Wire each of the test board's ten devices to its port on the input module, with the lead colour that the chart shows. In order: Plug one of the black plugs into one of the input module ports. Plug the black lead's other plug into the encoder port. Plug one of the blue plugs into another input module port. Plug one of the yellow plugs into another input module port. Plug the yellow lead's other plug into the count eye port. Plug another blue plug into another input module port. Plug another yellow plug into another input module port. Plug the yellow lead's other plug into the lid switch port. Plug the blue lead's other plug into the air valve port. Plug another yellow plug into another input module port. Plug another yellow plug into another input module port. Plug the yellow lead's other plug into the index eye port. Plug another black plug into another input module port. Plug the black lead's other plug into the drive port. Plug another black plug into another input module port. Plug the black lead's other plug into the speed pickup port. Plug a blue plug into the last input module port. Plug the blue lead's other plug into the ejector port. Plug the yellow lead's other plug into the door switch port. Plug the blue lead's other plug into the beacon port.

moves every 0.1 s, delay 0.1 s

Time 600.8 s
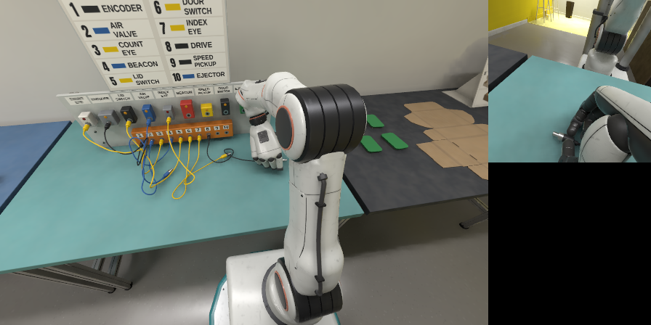C549 R535643373537592516508514401000t525550654i526579656m509561599r486557588l471557579e526542302 E492549

Rt500504499i501496499m500500496r500501496l500501497
Rt500505498m500500496r500501496l500501497
Rt500506498i501495498m500500496r500501496l500501497
Rt500507497m500500496r500501496l500501497
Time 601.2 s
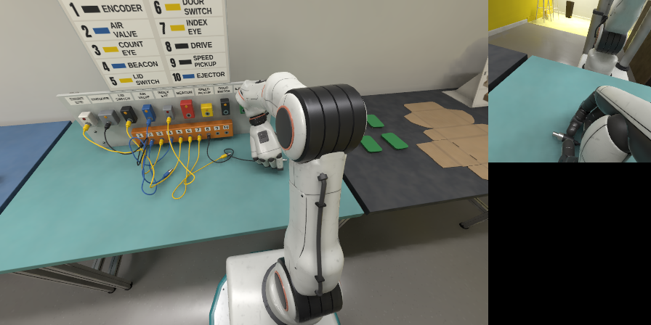C549 R535643373537592516508514401000t525550654i526579656m509562593r486558583l470558575e526542303 E492549

Rt501508497i501493497m500501497
Rt501509496i501492496m500501497r499502498l499501498
R500500499t500510496m500502498r499502498
Rt501510496
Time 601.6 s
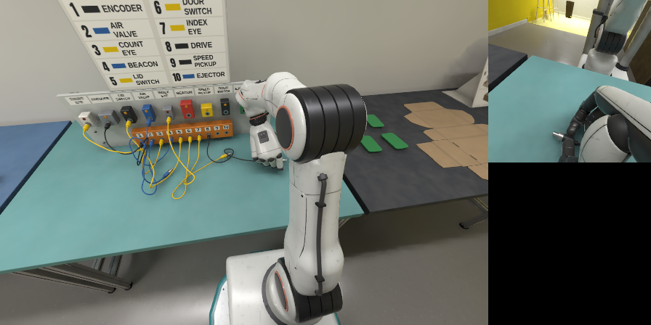C549 R535643373537592516508514401000t525550654i526579656m509563589r486560580l468559572e526542302 E492549

Rr500502499
Rl501500500
R501501499
hold
R501500499
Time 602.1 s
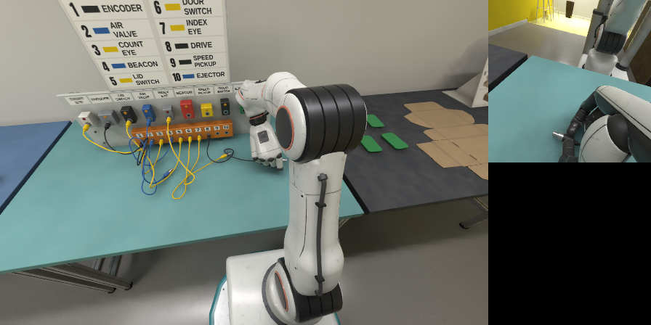C549 R535643373537592516508514401000t525550654i526579656m509564589r486561579l469560572e526542302 E492549

hold
hold
hold
hold
R500496499
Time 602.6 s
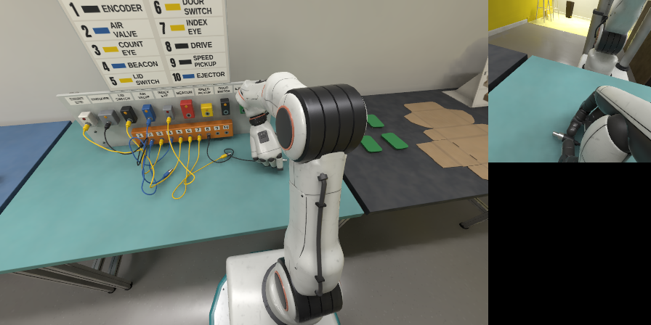C549 R535643373537592516508514401000t525550654i526579656m509564589r486561579l469560572e526542302 E492549

R500493499
R500487497500498500500t500507497i501494497
R501482492500495500500t500504498i501496498
R499476486499491500500t500505498
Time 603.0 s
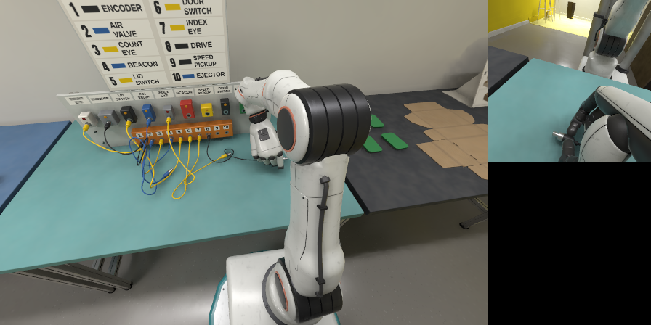C549 R535638371536592517512514402000t524550654i526579657m509564589r486561579l469560572e526540299 E492549

R497472482499488499500t500506497i501495497
R497473483499487499500t500507497i501494497
R498477486499486499500t500508496i501493496
R499481490498486499500t501509496i502492496
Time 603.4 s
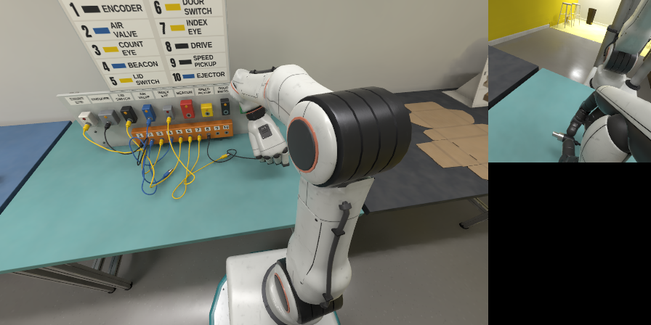C549 R534627365532592524532513406000t524551654i526579657m509564589r486561579l469560572e528536286 E492549

R499484493498486499500t501510496i502491496
R499485496498486498500
R499487496498486498500
R500487496498486499500i501491495
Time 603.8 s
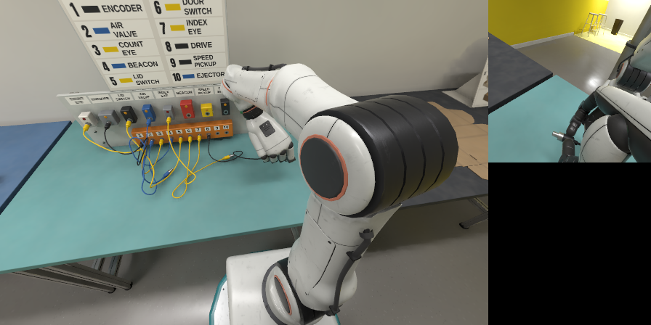C549 R533620363528592528552510415000t525551655i527579657m509564589r486561579l469560572e529534278 E492549

R501486495499486499500
R501486495499486498500
R500486495498486498500
R499487495498486499500
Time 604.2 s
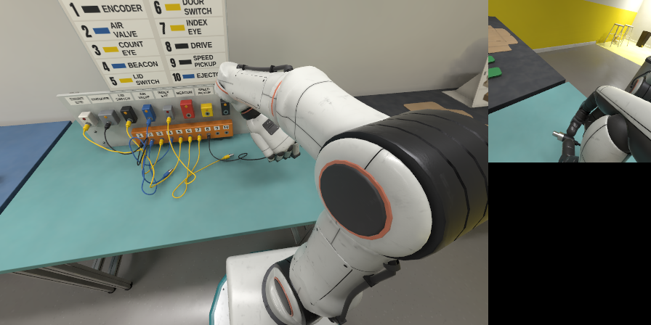C549 R533614361523592531570507429000t525551655i526579657m509564589r486561579l469560572e532533269 E492549

R499488496499486499500
R498490500499486499500
R498491504499486499500
R496495508499486498500
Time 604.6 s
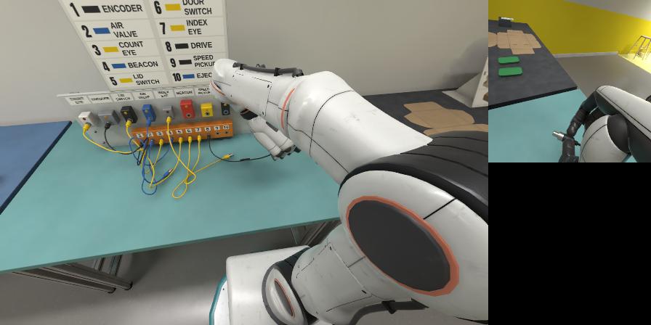C549 R532610362516593534584505446000t525551655i526579657m509564589r486561579l469560572e535533263 E492549

R494496510500486498500
R494496512500486499500t500508496i501492496
R494495512500486499500t501509495i502491495
R493495512500486499500
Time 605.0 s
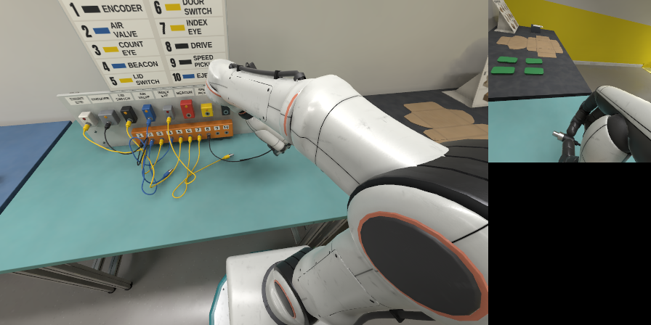C549 R529609366512593536593503462000t524551655i526579657m509564589r486561579l469560572e536533262 E492549

R493496512500485499500t500508496i501492496
R494496512500485499500t500509495i501492495
R495496514501485499500i502491495
R495498520501486500500
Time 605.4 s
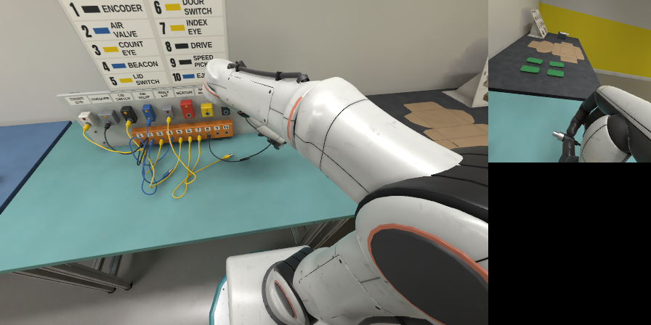C549 R525607372505593537599500484000t524551654i526579657m509564589r486561579l469560572e537533260 E492549

R496499527500486500500
R496500533500486500500
R495501535501487500500
R496502535502489501500
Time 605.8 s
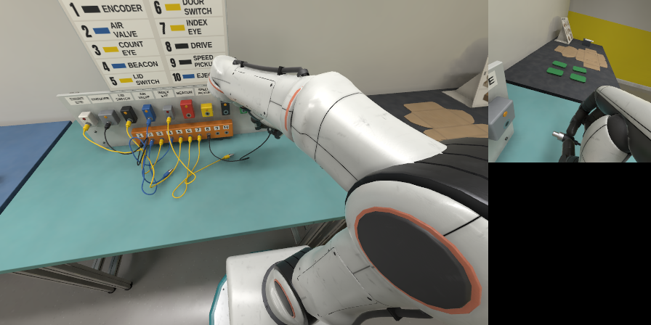C549 R523607385498593537600500506000t524551654i526579657m509564589r486561579l469560572e536533262 E492549

R496501532502492501500
R497500525501496500500
R498499518
R499499513
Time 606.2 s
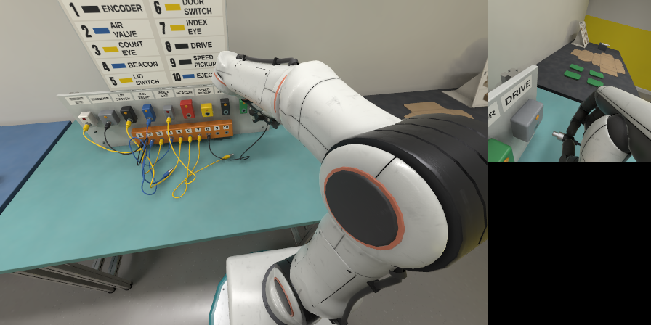C549 R520608397494593536599500515000t524551654i526579657m509564589r486561579l469560572e532533270 E492549

R500500509
R500500506t501506497i501494497
R500499504t500504498i500496498
R500498503
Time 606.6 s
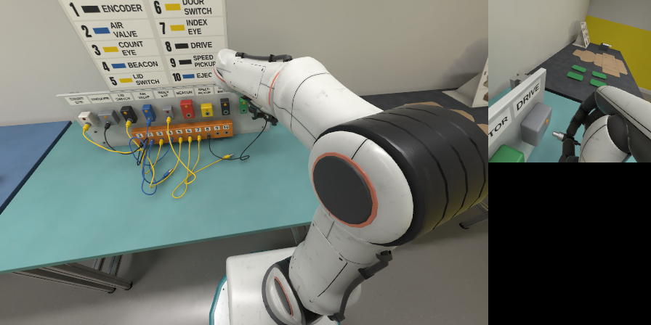C549 R520608401494593537599500515000t524551654i526579657m509564589r486561579l469560572e531534274 E492549

hold
R500499500501499501500
hold
R501499499500500500500
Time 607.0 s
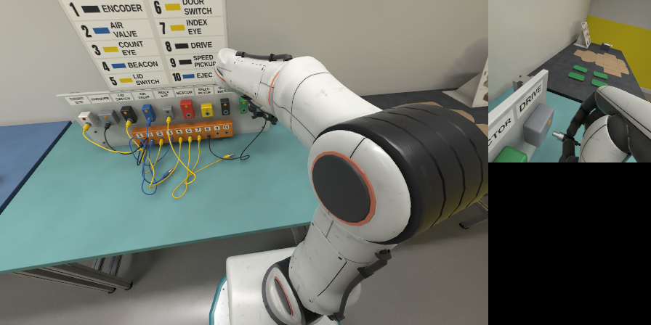C549 R520608402493592538599501516000t524551654i526579657m509564589r486561579l469560572e531534274 E492549

hold
hold
hold
R500499501
R500499502
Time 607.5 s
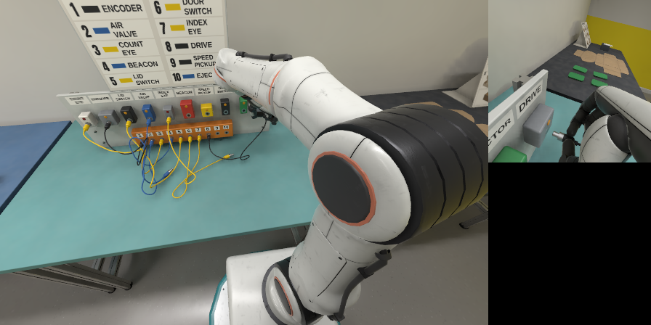C549 R520607402494593537599500516000t524551654i526579657m509564589r486561579l469560572e530534274 E492549

R500499503
R500499503499499500500
R500500503
R500500503
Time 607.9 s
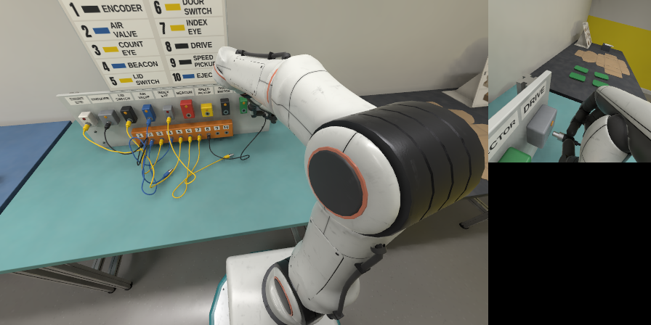C549 R519608404494593536599500517000t524551654i526579657m509564589r486561579l469560572e530534276 E492549

R499499502
hold
R500499501
hold
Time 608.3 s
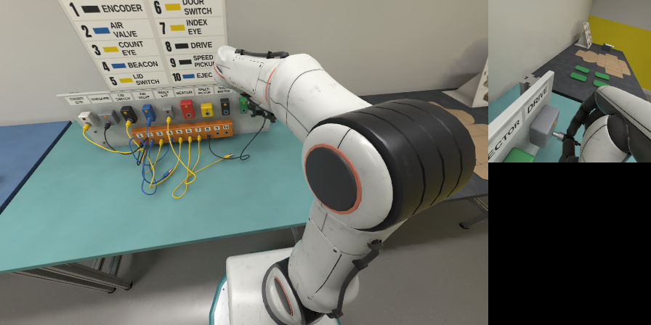C549 R519607405494593536599500517000t524551654i526579657m509564589r486561579l469560572e529534277 E492549

hold
R501499500
R501499501
R500499502
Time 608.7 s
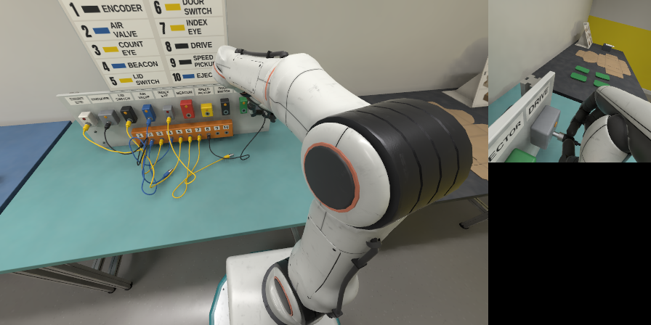C549 R519607405493593536599500517000t524550654i526579657m509564589r486561579l469560572e529534277 E492549

hold
R500499501
R501499499t501505498i501495498
hold
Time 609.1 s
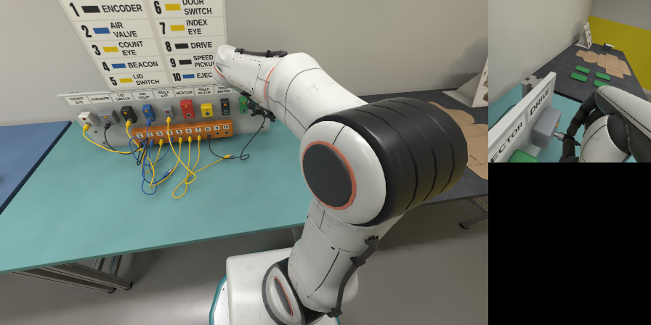C549 R519607406493593537599500517000t524551654i526579657m509564589r486561579l469560572e529534277 E492549

hold
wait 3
Rt500504498i501496498
R501500500
hold
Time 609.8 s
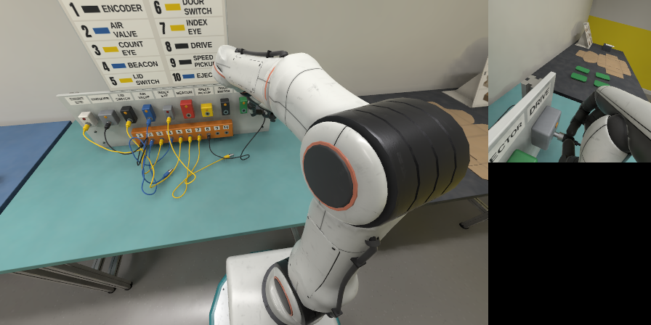C549 R519607406494593536599500517000t524550654i526579657m509564589r486561579l469560572e529534277 E492549

hold
R500499500
R500499501
Rt500505498
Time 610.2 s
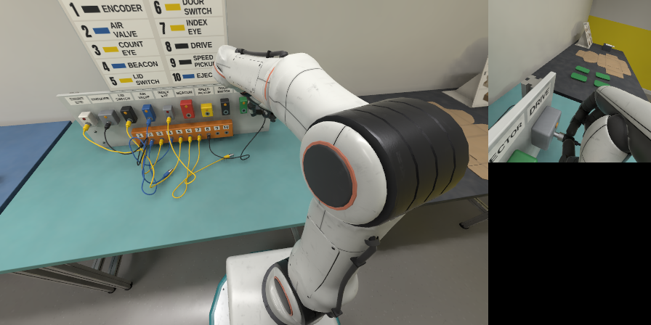C549 R519607406493593537599500517000t524550654i526579657m509564589r486561579l469560572e529534277 E492549

R500499501t501506497i501495497
R500499502t501507497i501494497
R500499502t502508496i501493496
R500499502t502509496i501492496
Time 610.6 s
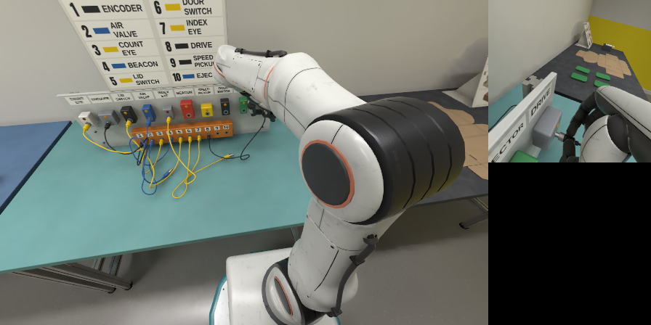C549 R519607406494593536599500517000t523551654i526579657m509564589r486561579l469560572e529534278 E492549

R501499499i501491495
hold
R501499499t502510495
hold
hold
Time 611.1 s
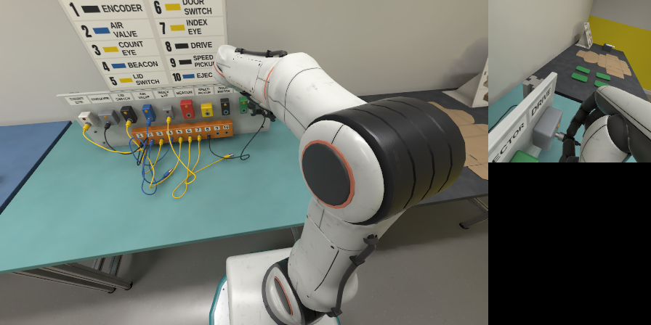C549 R519607406494593536599500517000t524551654i526579657m509564589r486561579l469560572e529534278 E492549

hold
Rt501507497i501493497
Rt500503499i500498499
Rt500499500i500501500
Rt500498500
Rt500498500i500502500
Rt500497500i499503500
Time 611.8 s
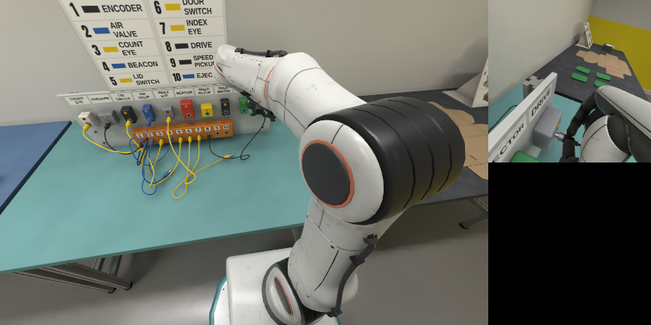C549 R519607406494593536599500517002t524549655i526580657m509564589r486561579l469560572e529534278 E492549

Rt500495500i499507500m500499503r500499502l500499502
Rt500498500m500499508r500500505
Rt501500500m500497510r500499506l501497507
Rm500499510r500495507l501498504
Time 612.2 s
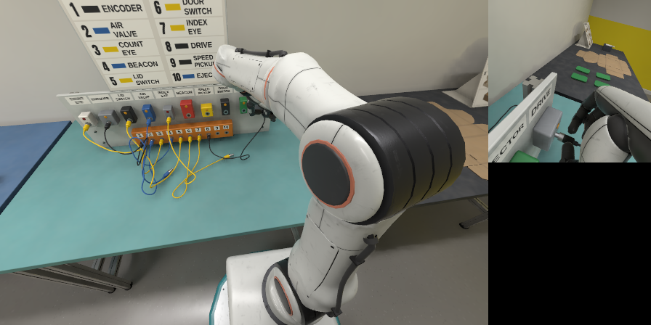C549 R519607406493593536599500517008t524546654i525587657m509562597r486561584l469558575e529534278 E492549

Rm500500503r500496506l501498507
Rm500500503r500498506l501499506
Rm500500503r500501505
R500501498501501500500r500500503
